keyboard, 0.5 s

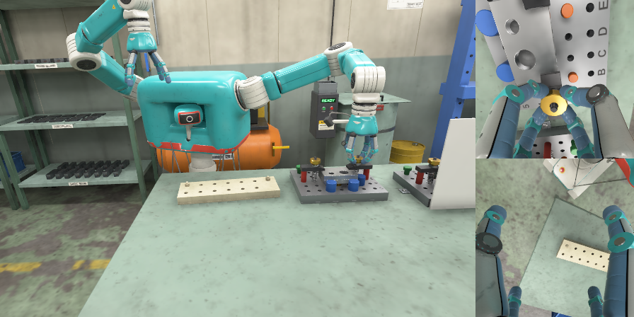R -271 75 863, 0 100 0, 93 0 -36, 126, tips 0 -73 123, 72 0 123, 0 72 123, -72 0 123. L 327 303 747, 0 100 0, -59 -1 80, 22, tips 0 17 122, 18 0 123, 0 -19 122, -18 0 122. Base. Camera 395, -1 36 93, 100 4 0

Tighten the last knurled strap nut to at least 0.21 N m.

L> a1 w1 e12 x15
